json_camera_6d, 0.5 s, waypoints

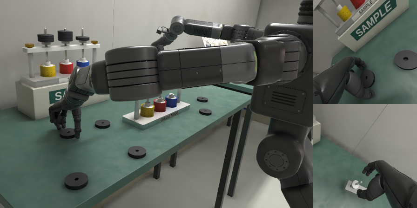R -2 -222 1344, -9 93 35, -71 -31 63, 51, tips 15 14 125, 24 80 126, 6 80 125, -10 40 66, -21 39 59. L -291 86 858, -9 94 34, 77 28 -57, 75, tips 15 -2 124, 24 -92 125, 6 -92 125, -10 -40 66, -21 -39 60. Base. Camera 1272, 9 -93 -35
{"right": {"position": [-0.002, -0.222, 1.344], "rotation": [-0.694, 0.195, -0.693, -0.714, -0.308, 0.629], "gripper": 0.051, "thumb": [0.015, 0.014, 0.125], "index": [0.024, 0.080, 0.126], "middle": [0.006, 0.080, 0.125], "ring": [-0.010, 0.040, 0.066], "little": [-0.021, 0.039, 0.059]}, "left": {"position": [-0.291, 0.086, 0.858], "rotation": [0.627, -0.214, 0.749, 0.774, 0.278, -0.568], "gripper": 0.075, "thumb": [0.015, -0.002, 0.124], "index": [0.024, -0.092, 0.125], "middle": [0.006, -0.092, 0.125], "ring": [-0.010, -0.040, 0.066], "little": [-0.021, -0.039, 0.060]}, "base": [0.000, 0.000, 0.000]}

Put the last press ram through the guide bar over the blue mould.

{"right": {"position": [-0.007, -0.164, 1.367], "rotation": [-0.695, 0.197, -0.692, -0.714, -0.309, 0.628], "gripper": 0.051, "thumb": [0.015, 0.013, 0.125], "index": [0.024, 0.080, 0.126], "middle": [0.006, 0.080, 0.125], "ring": [-0.010, 0.040, 0.065], "little": [-0.021, 0.040, 0.060]}, "left": {"position": [-0.291, 0.086, 0.858], "rotation": [0.627, -0.215, 0.749, 0.774, 0.278, -0.568], "gripper": 0.075, "thumb": [0.015, -0.002, 0.124], "index": [0.023, -0.092, 0.125], "middle": [0.006, -0.091, 0.125], "ring": [-0.010, -0.040, 0.066], "little": [-0.021, -0.039, 0.059]}, "base": [0.000, 0.000, 0.000]}
